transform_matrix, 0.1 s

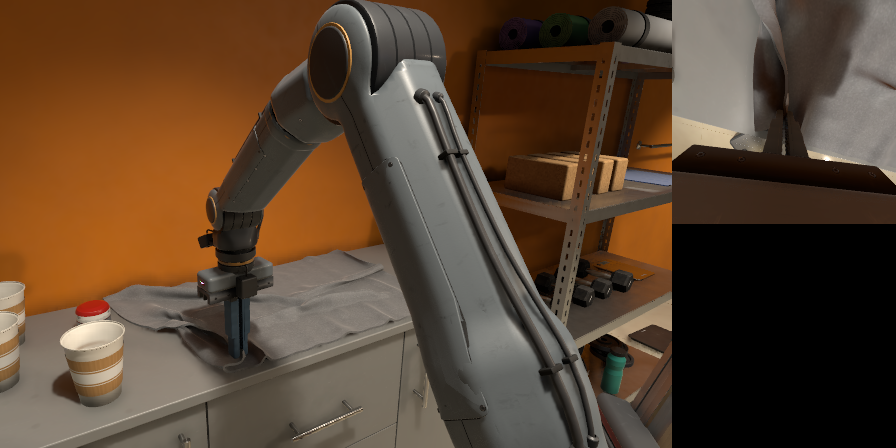R 496 -427 880, 1 0 -100, -60 -80 -1, 6. Camera 190 274 1349, 17 -94 -28, -98 -19 3
matrix: 0.801 -0.599 0.008 0.496 -0.599 -0.801 0.002 -0.427 0.005 -0.006 -1.000 0.880; gripper: 0.006

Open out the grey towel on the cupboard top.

matrix: 0.790 -0.612 0.041 0.500 -0.613 -0.789 0.038 -0.416 0.009 -0.055 -0.998 0.910; gripper: 0.000
